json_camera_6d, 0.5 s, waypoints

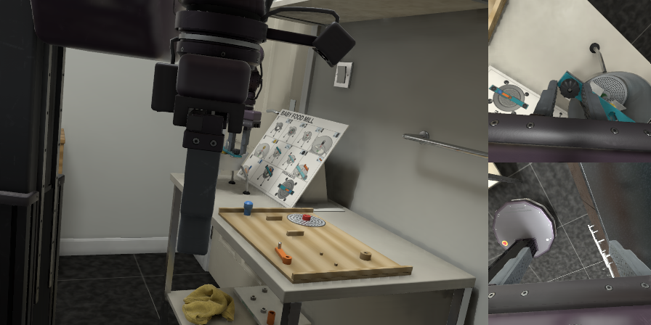R -36 39 370, -13 97 18, 3 19 -98, 110. L -21 -42 1372, -14 97 18, -82 -22 53, 34. Base. Camera 360, 13 -97 -18
{"right": {"position": [-0.036, 0.039, 0.370], "rotation": [0.990, 0.126, 0.059, 0.034, 0.189, -0.981], "gripper": 0.110}, "left": {"position": [-0.021, -0.042, 1.372], "rotation": [-0.560, 0.074, -0.826, -0.817, -0.215, 0.535], "gripper": 0.034}, "base": [0.000, 0.000, 0.000]}

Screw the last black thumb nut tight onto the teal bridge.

{"right": {"position": [-0.036, 0.039, 0.370], "rotation": [0.990, 0.126, 0.059, 0.034, 0.189, -0.981], "gripper": 0.110}, "left": {"position": [-0.021, -0.042, 1.372], "rotation": [-0.702, 0.035, -0.712, -0.700, -0.220, 0.679], "gripper": 0.021}, "base": [0.000, 0.000, 0.000]}
